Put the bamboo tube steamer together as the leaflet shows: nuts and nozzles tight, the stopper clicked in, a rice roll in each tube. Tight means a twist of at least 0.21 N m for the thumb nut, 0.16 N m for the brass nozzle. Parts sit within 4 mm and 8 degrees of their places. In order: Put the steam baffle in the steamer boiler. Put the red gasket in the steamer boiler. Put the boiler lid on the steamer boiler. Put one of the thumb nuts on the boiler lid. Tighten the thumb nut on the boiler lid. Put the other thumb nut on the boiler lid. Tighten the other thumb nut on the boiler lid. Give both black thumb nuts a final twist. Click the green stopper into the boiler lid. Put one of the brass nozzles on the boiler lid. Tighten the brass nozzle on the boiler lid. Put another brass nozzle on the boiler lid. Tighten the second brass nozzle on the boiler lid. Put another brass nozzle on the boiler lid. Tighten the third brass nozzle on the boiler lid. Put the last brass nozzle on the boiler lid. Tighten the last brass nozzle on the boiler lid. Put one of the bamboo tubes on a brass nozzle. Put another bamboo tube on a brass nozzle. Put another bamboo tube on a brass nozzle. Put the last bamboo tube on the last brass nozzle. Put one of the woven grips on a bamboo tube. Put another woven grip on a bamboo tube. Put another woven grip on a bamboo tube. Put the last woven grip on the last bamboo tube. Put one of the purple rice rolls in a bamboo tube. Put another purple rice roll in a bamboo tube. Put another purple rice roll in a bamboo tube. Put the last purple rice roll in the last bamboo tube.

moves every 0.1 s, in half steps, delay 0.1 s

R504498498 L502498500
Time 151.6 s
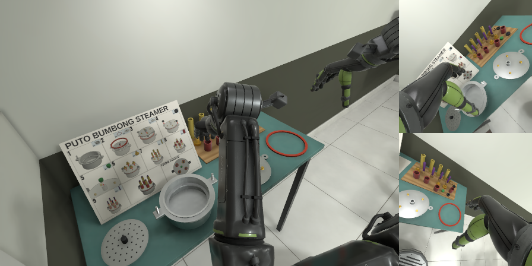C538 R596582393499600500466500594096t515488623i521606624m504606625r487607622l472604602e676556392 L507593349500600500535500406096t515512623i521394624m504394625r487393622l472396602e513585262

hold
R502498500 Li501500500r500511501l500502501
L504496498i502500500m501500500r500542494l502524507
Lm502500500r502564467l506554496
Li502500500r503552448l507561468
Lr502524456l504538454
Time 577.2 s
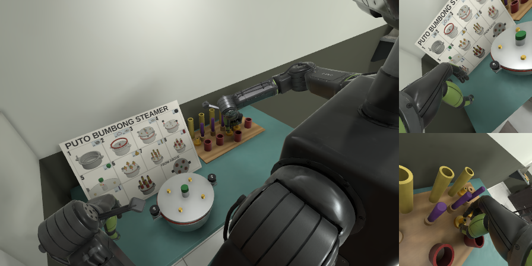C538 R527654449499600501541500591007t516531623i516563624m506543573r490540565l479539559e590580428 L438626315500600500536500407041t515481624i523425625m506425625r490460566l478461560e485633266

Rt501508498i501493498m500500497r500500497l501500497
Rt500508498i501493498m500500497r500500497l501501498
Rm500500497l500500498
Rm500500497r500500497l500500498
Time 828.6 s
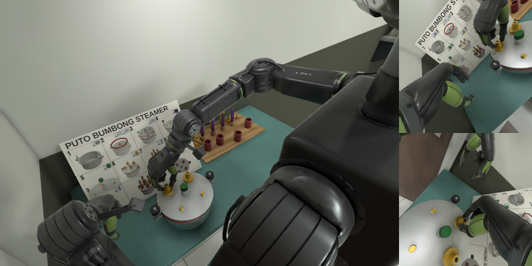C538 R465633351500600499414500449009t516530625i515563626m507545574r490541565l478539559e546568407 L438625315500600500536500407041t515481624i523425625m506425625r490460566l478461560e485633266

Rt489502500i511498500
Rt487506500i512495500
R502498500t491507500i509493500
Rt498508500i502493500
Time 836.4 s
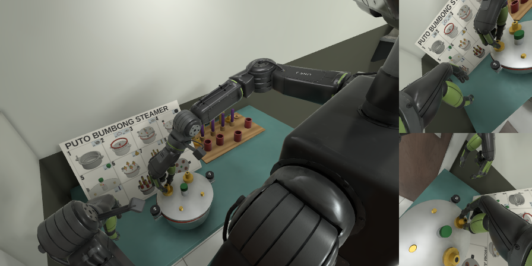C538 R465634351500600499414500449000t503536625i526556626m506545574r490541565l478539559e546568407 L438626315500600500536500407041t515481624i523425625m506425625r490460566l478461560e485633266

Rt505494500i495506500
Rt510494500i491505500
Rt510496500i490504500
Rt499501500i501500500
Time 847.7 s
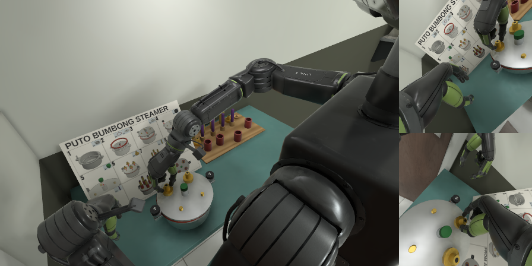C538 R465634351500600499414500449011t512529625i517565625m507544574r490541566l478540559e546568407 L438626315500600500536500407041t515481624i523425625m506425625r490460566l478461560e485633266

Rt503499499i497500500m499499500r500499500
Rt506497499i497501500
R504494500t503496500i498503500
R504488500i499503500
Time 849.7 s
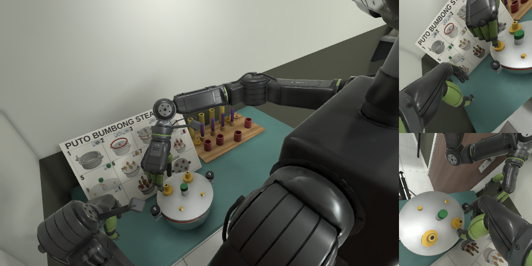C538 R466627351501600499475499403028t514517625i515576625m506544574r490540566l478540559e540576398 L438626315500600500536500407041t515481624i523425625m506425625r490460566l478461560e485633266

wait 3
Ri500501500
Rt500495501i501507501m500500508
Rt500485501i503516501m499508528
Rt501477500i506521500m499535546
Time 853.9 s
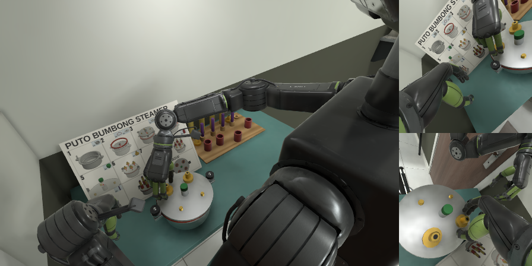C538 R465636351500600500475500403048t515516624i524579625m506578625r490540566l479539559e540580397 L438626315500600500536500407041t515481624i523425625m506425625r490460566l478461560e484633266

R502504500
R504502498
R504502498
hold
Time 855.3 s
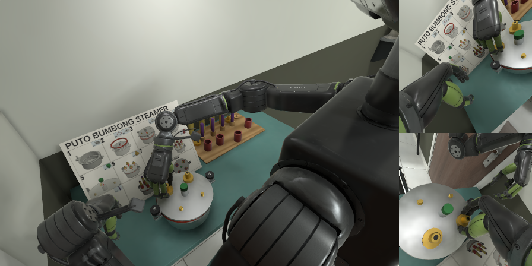C538 R465638351501600500472500404027t516526624i524567626m506567626r490540566l479540559e540581397 L438625315500600500536500407041t515481624i523425625m506425625r490460566l478461560e484633266

R502498500500514500500t500513497i499492498m500492497
R502496500500518502500t501510498i500494499m500493498r500500497
R502496500500522502500m500492498r500500497l500500498
R502496500500524500500t501511498l500500498
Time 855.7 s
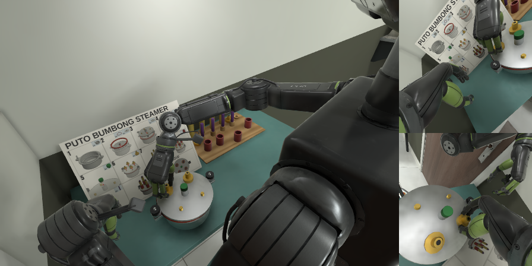C538 R465638351500600500461500408024t515527624i524565625m507567625r490540562l479540556e541581399 L438625315500600500536500407041t515481624i523425625m506425625r490460566l478461560e484633266

R502498500500524500500r500500497l500501498
R504498502500524500500t502512497m499492497r500500497l500501498
R504498502500524500500l500501498e513504511
R502498502500524500500t502513497m499491497r500501498l500501498
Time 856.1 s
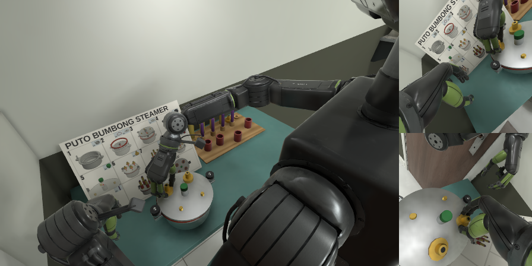C538 R465638351501600500446500416024t515528624i524565625m506567626r490540559l479541554e544579403 L438625315500600500536500407041t515481624i523425625m506425625r490460566l478461560e484633266

R502496500500524502500t502513497i499494499l500501498
R504496500500524502500t502514496i499494498r500501498
R502498500500524500500r499501499
R502498500500524500500
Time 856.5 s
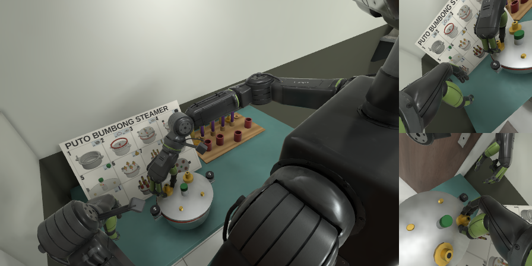C538 R465638351500600499431499427023t515528624i524565625m506567626r490541557l479542551e546579405 L438626315500600500536500407041t515481624i523425625m506425625r490460566l478461560e485633266

R502496500500524500500
R502496500500524500500r500502499
R502496500500524500500
R502496500500524500500
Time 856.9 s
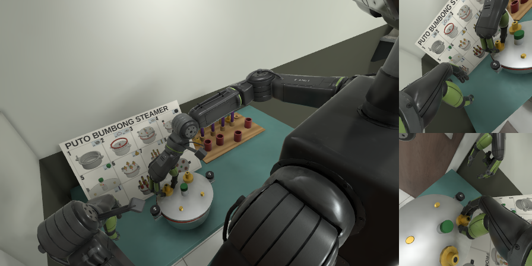C538 R465638351500600499419500441023t516528624i524565625m506567626r490543556l478542551e547576406 L438626315500600500536500407041t515481624i523425625m506425625r490460566l478461560e485633266

R502496500500524500500
R502496500500524500500
R502496500500524500500
R502496500500524500500e496490498
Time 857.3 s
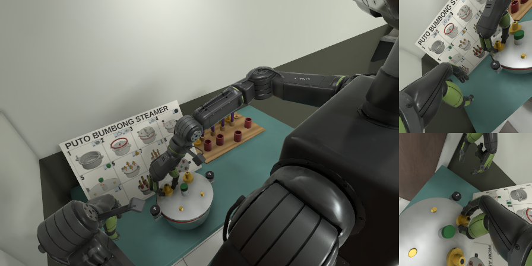C538 R465638351500600499410500456023t516528624i524565625m506567626r490543556l478542551e547575407 L438626315500600500536500407041t515481624i523425625m506425625r490460566l478461560e485633266

R502496500500524502500
R502496500502524502500
R502496502500522500500
R502496500500514500500
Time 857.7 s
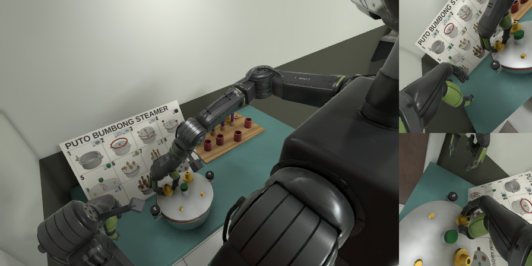C538 R465638351499600500404499473023t516527624i524565625m506566626r490543556l478542551e547574407 L438625315500600500536500407041t515481624i523425625m506425625r490460566l478461560e484634266

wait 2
Rt501511497i499496499m500494497
Rt500504499i500499500m500498499
Rt500499500i500501500m500501500
Rt500497500i500503500m500504500
Rt500495500i500505500m500506500
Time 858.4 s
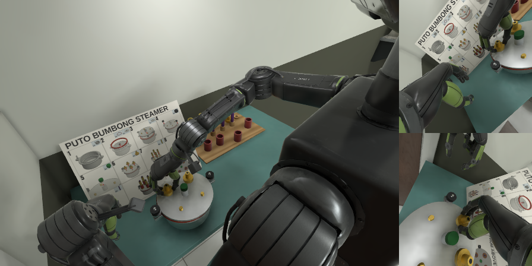C538 R465638351499600499403499477025t516526624i524566625m506566626r490543556l478542551e546574406 L438625315500600500536500407041t515481624i523425625m506425625r490460566l478461560e484633266

Rt500489500i500513500m500511500r500498503l500499502
Rt499491500i500510500r500496505l500498505
Rt499495500r500499505l500499504
Rr500499503
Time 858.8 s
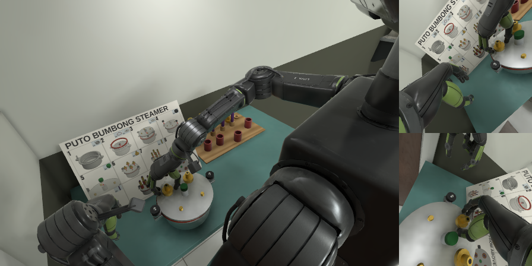C538 R465637351499600499403499477045t516517624i524577625m506576626r490541558l478540553e546574406 L438626315500600500536500407041t515481624i523425625m506425625r490460566l478461560e484633266

Rr500500502l500500502
R504500500500498500500r500500502
R504498500500488500500r500500502
R502498500500476500500r500500502l500500502
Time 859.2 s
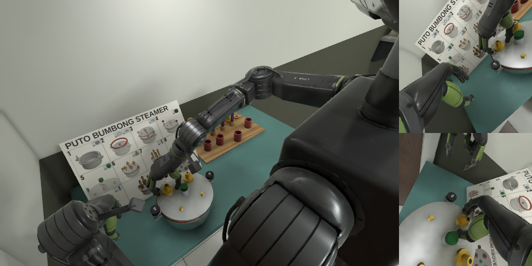C538 R465638351500600499403499475047t515516624i524578625m506578626r490541563l478540557e546574406 L438626315500600500536500407041t515481624i523425625m506425625r490460566l478461560e484633266

R502498500500460500500r500500502
R504498500500448500500r500500503l501499502
R502496502500444500500
R502498500500442500500
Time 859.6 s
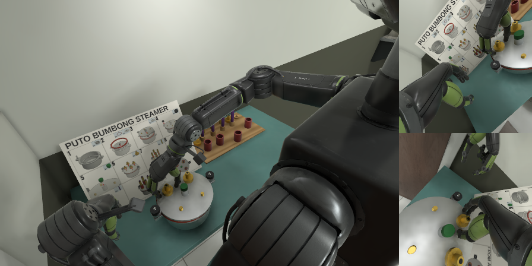C538 R465638351500600500416500446047t515516624i524578625m506578626r490540565l478539559e547574407 L438626315500600500536500407041t515481624i523425625m506425625r490460566l478461560e484633266

R504498498500440500500
R504498500500440500500
R502498500500442500500
R502498500500444502500
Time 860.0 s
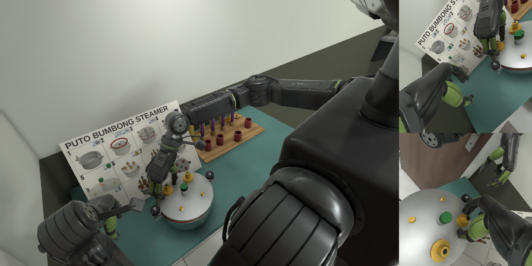C538 R465638351501600500446500416047t515516624i524578625m506578626r490540566l479539560e545580404 L438626315500600500536500407041t515481624i523425625m506425625r490460566l478461560e484633266

R504498500500454502500
R504498500500466500500
R504498500500482500500
hold
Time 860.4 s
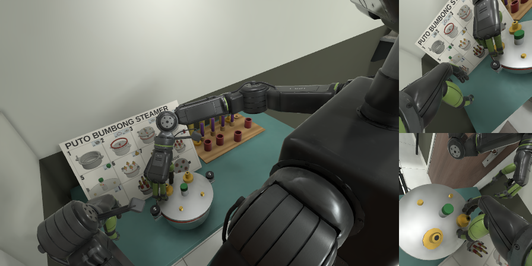C538 R465638351501600499474499403047t515516624i524578625m506578626r490540566l479539560e540583397 L438626315500600500536500407041t515481624i523425625m506425625r490460566l478461560e484633266

hold
hold
R502496500
Rt500502500i499499500m500498499
R502498500t500507499i499497500m500496499r500500499l500500499
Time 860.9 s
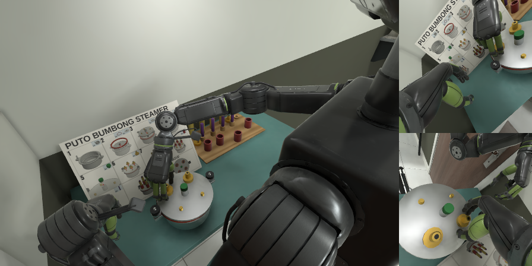C538 R465638351501600499475500403047t515516624i524578625m506578626r490540566l479539560e540583396 L438625315500600500536500407041t515481624i523425625m506425625r490460566l478461560e484633266

Rt500502500i500499500m500499500r500500499l500501500
Rt500506500i500497500m500497500l500500499
Rt500500501i500497500r500500501l500500501
Rt500504500r500499500l500499500
Rt500499500r500500501l500500501
hold
Rt500511500i500489500m500489500
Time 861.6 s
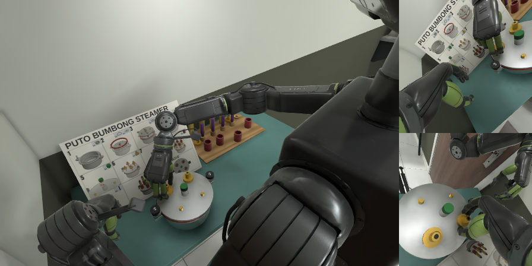C538 R465638351501600499475500403037t515522624i523573625m506574625r490540566l479539560e540583396 L438626315500600500536500407041t515481624i523425625m506425625r490460566l478461560e484633266

hold
R504496500500504500500i500495500m500489500
R504498502502506500500t500505498i499499499m500501499r500500499l500500499
R504500502500510500500t501511496i499496498m500499497r500500497l500500497
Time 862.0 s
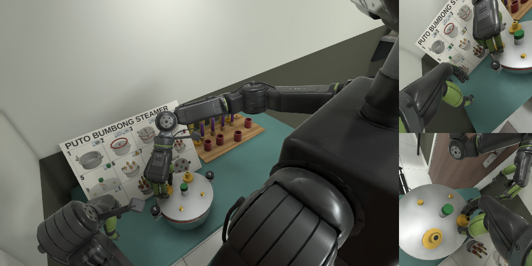C538 R465637351501600500473500404030t515524626i524569626m506568627r490540567l479539560e540583396 L438626315500600500536500407041t515481624i523425625m506425625r490460566l478461560e484633266

R504500502500514500500t502516495i499493498m500496497l501500497
R504498500500516500500t502510497i499495498m500496498r500500497
R502496500500520500500t503508498i499495499r500500497l501501497
R502496500500522502500r500500497
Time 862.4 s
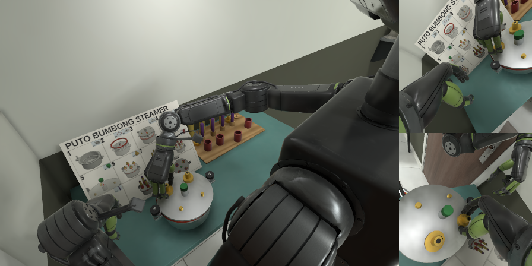C538 R465638351501600500463500407030t514526624i524570625m506570625r490540563l479539557e542583399 L438626315500600500536500407041t515481624i523425625m506425625r490460566l478461560e484634266

R504496500500522502500r500500497
R504496500500522500500r500500497l500500498
R504496500500522500500e507488512
R504496500500522500500r500501497l500500498
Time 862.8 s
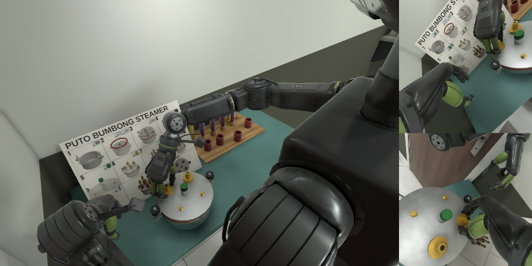C538 R465638351501600500448500414030t515525624i524571625m506570625r490540559l479540554e544582402 L438626315500600500536500407041t515481624i523425625m506425625r490460566l478461560e484634266

R504496500500522500500
R504498500500522500500
R504498500500522502500r500501499l500501499
R502496500500522502500
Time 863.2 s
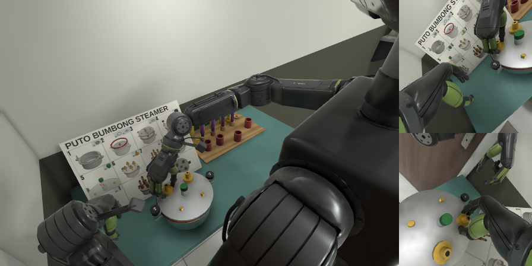C538 R465638351501600499435500424030t515525624i524571625m506570625r490541557l479540552e546580405 L438626315500600500536500407041t515481624i523425625m506425625r490460566l478461560e485633266

R502496500500522500500
R502498500500522500500r499501499l500501499
R502498500500522500500e498480502
R502496500500522500500
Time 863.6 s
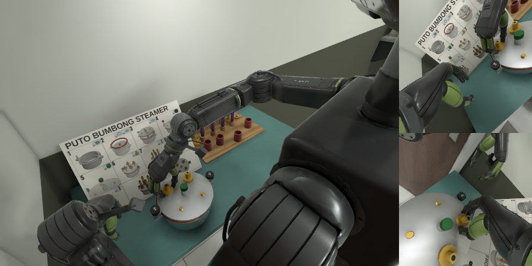C538 R465638351500600499423500436030t515525624i524570625m506569625r490542556l478542551e547578406 L438626315500600500536500407041t515481624i523425625m506425625r490460566l478461560e485633266

R502496498500522500500
R502496498500522502500
R502496498500524502500
R504496498500524500500
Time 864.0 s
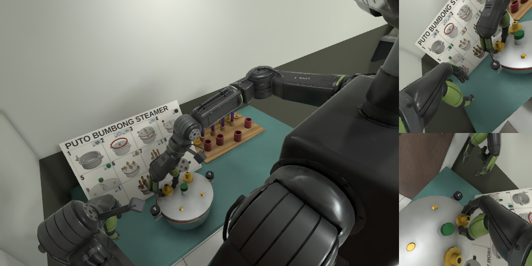C538 R465638351500600499414499449030t515525624i524570625m506569624r490542556l478542551e547574407 L438626315500600500536500407041t515481624i523425625m506425625r490460566l478461560e485633266

R504496498500522500500t503511498i499495499
R504496498500522500500t504513497i499494498
R504496500500522500500t505515497i499493498m500496499
R502496500500522500500
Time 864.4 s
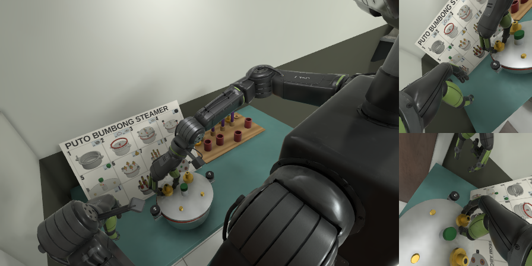C538 R465638351500600499406499465029t513525624i524570625m506569625r490542556l478542551e547573407 L438626315500600500536500407041t515481624i523425625m506425625r490460566l478461560e485633266

R502496498500522500500i499492499m500494499
R502496498500518500500
R502496498500510500500t507515496
hold
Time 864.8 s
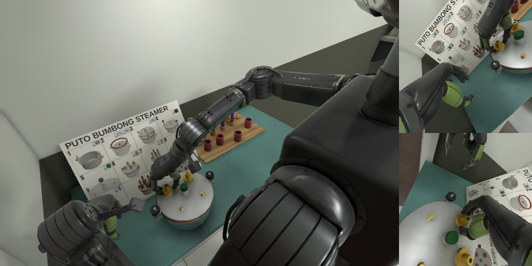C538 R465638351500600499403499478029t512525624i524569625m506568625r490542556l478542551e546574406 L438625315500600500536500407041t515481624i523425625m506425625r490460566l478461560e485633266

hold
Rt506512498i499495499m500496499
Rt502504500i500498500m500499500
Rt500499500i500501500m500501500
Rt500497500i500503500m500503500
R504498500t501495500i500505500m500505500
Rt502492500i500508500m500509500r500500503l500498504
Rt503493500m500507500r500499504l500499503
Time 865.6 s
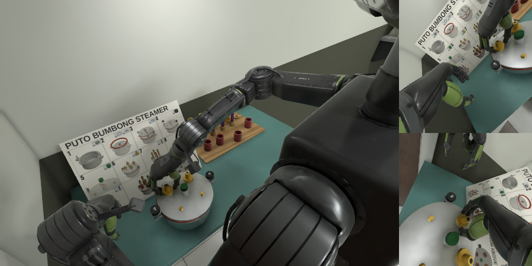C538 R465638351500600499402499478035t512521624i524572626m506571625r490542556l478542551e546574406 L438626315500600500536500407041t515481624i523425625m506425625r490460566l478461560e485633266

Rt502496500m500504500r500498507l501498506
Rt501499500r500500504l500500503
Rr500500504l500500503
R504498500500498500500r500500502l500500502
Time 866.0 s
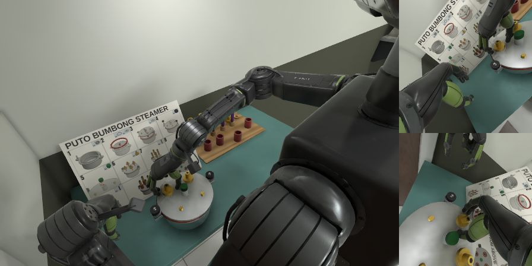C538 R465638351500600499402500478048t514515624i524578626m506578625r490541562l478540556e546574406 L438626315500600500536500407041t515481624i523425625m506425625r490460566l478461560e485633266

R504498500500486500500r500500502
R504498500500472500500r500500502
R502498500500456500500r500499501l501500501
R502498500500442500500r500499501
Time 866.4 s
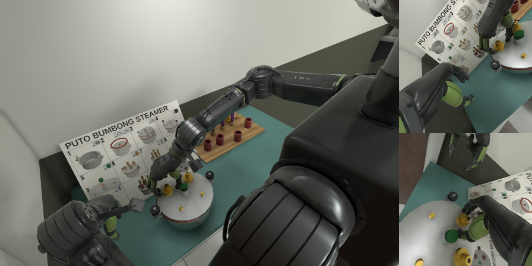C538 R466638351500600499405500468048t514515625i524578626m506578625r490541565l478540558e547573407 L438626315500600500536500407041t515481624i523425625m506425625r490460566l478461560e485633266

R502496500500436502500l500499501
R502496500500434502500l500499501
R502498500500432500500
R504498500500432500500
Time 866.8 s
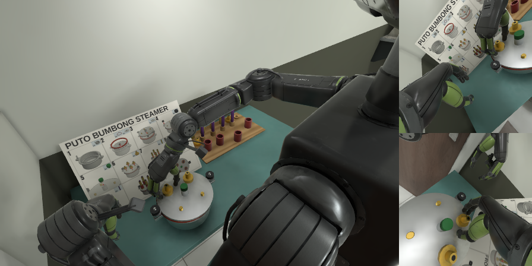C538 R465638351500600500428500430048t514515625i524578626m506578625r490540566l479539559e546576406 L438626315500600500536500407041t515481624i523425625m506425625r490460566l478461560e485633266

R504498498500444500500
R504498498500460500500
R504498500500478502500
hold
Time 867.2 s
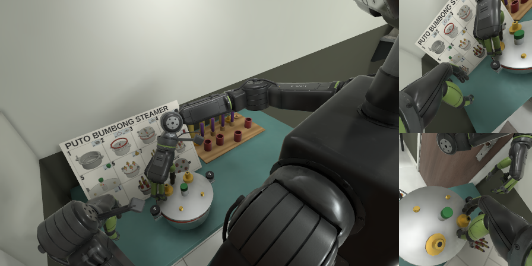C538 R466638351501600499462500407048t514515625i524578626m506578625r490540566l479539560e542582399 L438626315500600500536500407041t515481624i523425625m506425625r490460566l478461560e485633266

R502498502500498500500
hold
hold
hold
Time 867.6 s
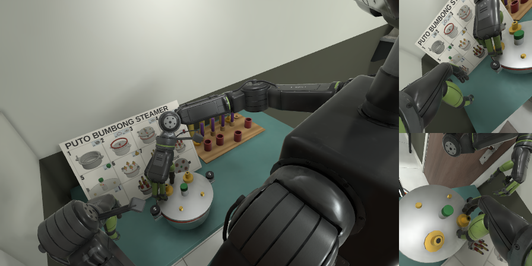C538 R465638351501600499466499406048t514515625i524578626m506578625r490540566l479539560e541582398 L438625315500600500536500407041t515481624i523425625m506425625r490460566l478461560e485633266

Rt501502500i500498500m500499500
Rt501507499i499496499m500497499r500500499l500500499
R502498502t500502500i500498500m500499500r501500500l501500500
Rt500507499i499496499m500496499r500500499l500500499
Rt500501500i500499500m500499500r500500501l500500501
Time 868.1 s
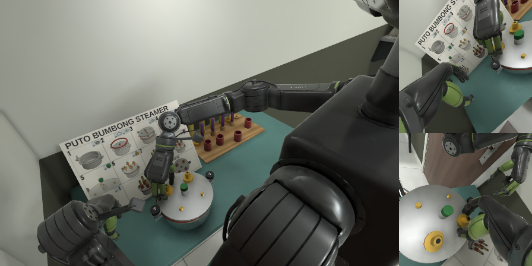C538 R465638351501600499466500406041t515519624i524575625m506576625r490540565l479539559e541582398 L438626315500600500536500407041t515481624i523425625m506425625r490460566l478461560e485633266

Rt500507499i500496499m500496499r500500499l500500499
Rt500500501i500500501m500500501r500500501l500500501
Rt500505499i500498500m500498500r500500499l500500499
Rt501509498i500495499m500495499r500500497l501500497
R504498500502502500500t501515496i499492498m500492498l501501497
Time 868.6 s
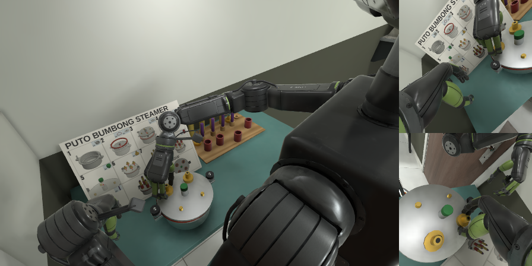C538 R465638352501600499466499406034t515524624i523573625m506573625r490540565l479539559e541582398 L438626315500600500536500407041t515481624i523425625m506425625r490460566l478461560e485633266

R504496498502504500500t501513497r500500497l501501497
R502496498500506500500i499493499r500500497l500500498
R502496500498510500500t501508499i500495500m500498500l500500498
R504496500500512502500i500496500r500500497l500500498
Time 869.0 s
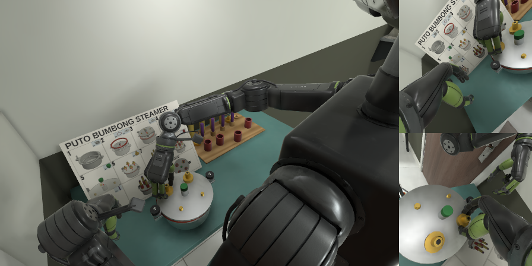C538 R465638351501600500462500407030t515525623i524571625m506570624r490540561l479539555e542582399 L438626315500600500536500407041t515481624i523425625m506425625r490460566l478461560e485633266

R504496500500516502500r500501497l500501498
R502498500500518500500t502510498i499494499m500496499l500501498
R502498500500520500500
R502498500500520500500t504510498m500496499r500501498l500501498
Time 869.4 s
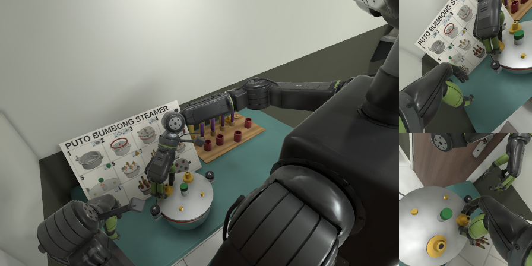C538 R465638352500600500452500412030t513526624i524571625m506570625r490541558l479540553e544581401 L438626315500600500536500407041t515481624i523425625m506425625r490460566l478461560e485633266

R502498500500520500500t504511498i499494499
R502498498500520500500t505513497i499493499m499495499
R504498498500520500500t505514497i499492499r499501499
R504498500500520500500t506515496i499492498l500501500
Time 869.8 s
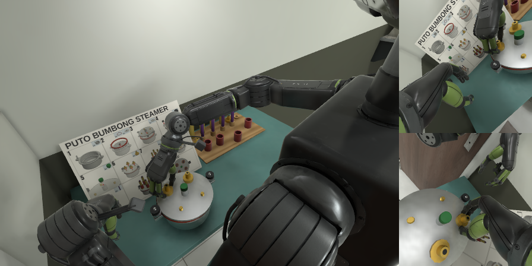C538 R465638352501600500439500421028t513526624i524570625m506569625r490542556l478541551e545580403 L438626315500600500536500407041t515481624i523425625m506425625r490460566l478461560e485633266

R504498498500522500500i498492498r499502499e504484510
R504498498500522502500t508515496m500495498
R504496498500518502500
R504496498500512500500
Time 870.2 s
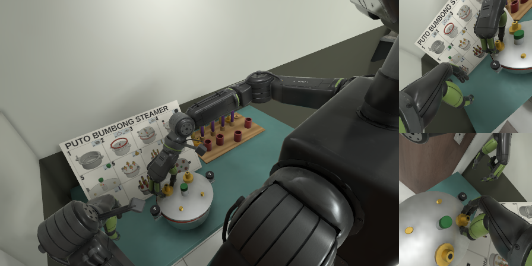C538 R465638352500600500428500431028t511526624i524570625m506569625r490543556l478542551e546577406 L438626315500600500536500407041t515481624i523425625m506425625r490460566l478461560e484634266

R504498498500508500500t510515496
R504498498500508500500
R504498498500508500500
R504498498500508500500t511515497
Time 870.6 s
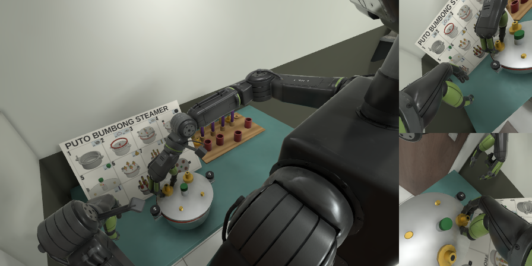C538 R465638352500600500424500435028t511526623i524570625m506569624r490543556l478542551e547576406 L438626315500600500536500407041t515481624i523425625m506425625r490460566l478461560e484633266

R504498498500508500500
R504498498500508500500
R504498498500508500500
R504498496500508500500
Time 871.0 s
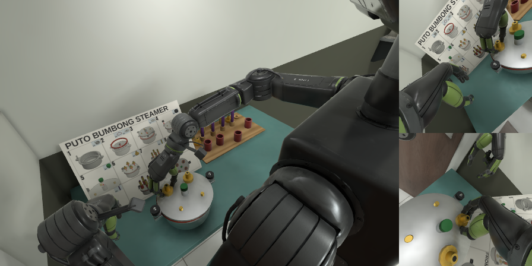C538 R465638352500600500420500439028t511527624i524570625m506568624r490543556l478542551e547575407 L438626315500600500536500407041t515481624i523425625m506425625r490460566l478461560e484634266

R504498496500506500500
R504498496500506500500
R504498496500508500500
R504498500500498500500t512515496i498491498m500497499
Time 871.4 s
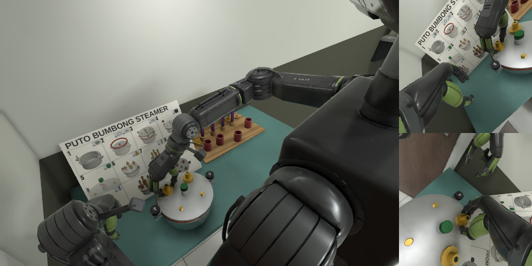C538 R465638352500600500418500443028t511526624i524570625m506568624r490543556l478542551e547575407 L438626315500600500536500407041t515481624i523425625m506425625r490460566l478461560e484634266

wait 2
R504498498500502500500
hold
Rt508511497i498492498
R504498496t503504500i499497500m500499500
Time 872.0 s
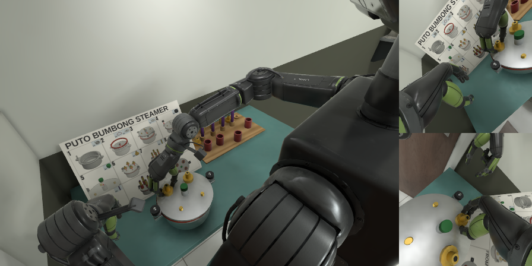C538 R465638352500600500419500442028t512527624i524571626m506568624r490543556l478542551e547575407 L438626315500600500536500407041t515481624i523425625m506425625r490460566l478461560e484634266

R506496494t500499500i500501500m500501500
R506496494t500497500i500503500m500503500
Rt501496500i500505500m500505500
Rt503491500i500507500m500510500r500498504l501498503
